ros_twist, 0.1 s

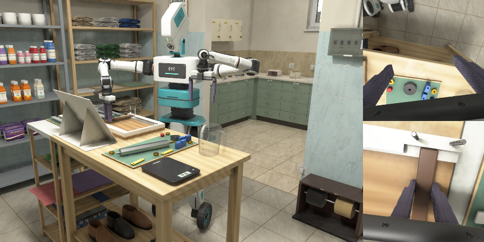R 420 -326 40, 0 1 -100, -34 -94 0, 32. L 316 288 215, 0 0 -100, 0 100 0, 128. Base. Camera 1971 953 572, -87 -42 -26, -44 90 1

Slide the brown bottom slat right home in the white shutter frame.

right_twist: {linear: {x: 0.046, y: 0.131, z: -0.001}, angular: {x: 0.00, y: 0.00, z: 0.00}}
right_gripper: {position: 0.022}
left_twist: {linear: {x: 0.000, y: 0.000, z: 0.000}, angular: {x: 0.00, y: 0.00, z: 0.00}}
left_gripper: {position: 0.128}
cmd_vel: {linear: {x: 0.000, y: 0.000}, angular: {z: 0.00}}
